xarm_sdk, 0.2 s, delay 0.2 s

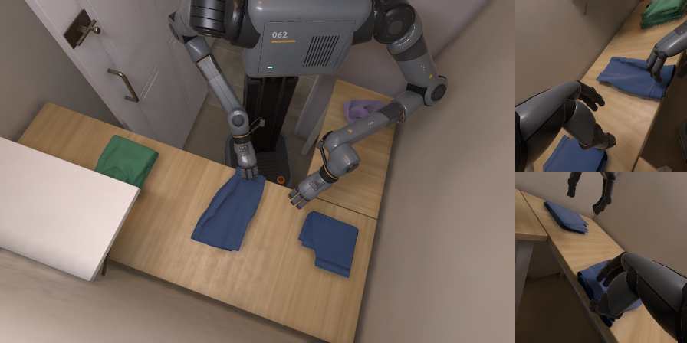R 269 -117 845, 21 9 -97, 97 8 21, 36, tips 17 21 123, 26 73 125, 6 74 125, -15 73 121. L 403 43 945, -2 -2 -100, -56 83 0, 59, tips 17 -9 124, 27 -84 125, 6 -85 125, -16 -85 121. Base. Camera 634 -217 1887, -32 11 -94, 11 99 8
right.set_servo_cartesian([269.2, -117.0, 844.7, 167.7, -4.3, 95.5])
right.set_gripper_position(322)
right.move_thumb(17.0, 20.5, 123.3)
right.move_index(25.9, 73.3, 124.8)
right.move_middle(5.6, 73.6, 124.6)
right.move_ring(-14.9, 73.3, 120.9)
left.set_servo_cartesian([402.7, 42.7, 944.7, -179.7, -1.7, -145.8])
left.set_gripper_position(524)
left.move_thumb(16.8, -9.0, 123.8)
left.move_index(27.0, -84.2, 124.8)
left.move_middle(5.6, -85.1, 124.9)
left.move_ring(-16.0, -84.5, 121.0)
base.move(0.0, 0.0, 0.0)

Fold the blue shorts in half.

right.set_servo_cartesian([270.4, -118.7, 837.4, 168.0, -4.3, 95.5])
right.set_gripper_position(339)
right.move_thumb(16.9, 20.3, 123.3)
right.move_index(25.9, 74.3, 124.8)
right.move_middle(5.6, 74.6, 124.6)
right.move_ring(-15.1, 74.0, 120.9)
left.set_servo_cartesian([402.7, 42.6, 944.7, -179.8, -1.7, -145.8])
left.set_gripper_position(523)
left.move_thumb(17.0, -9.3, 123.8)
left.move_index(26.8, -84.0, 124.8)
left.move_middle(5.6, -85.3, 124.9)
left.move_ring(-15.8, -84.3, 121.0)
base.move(0.1, 0.0, 0.0)
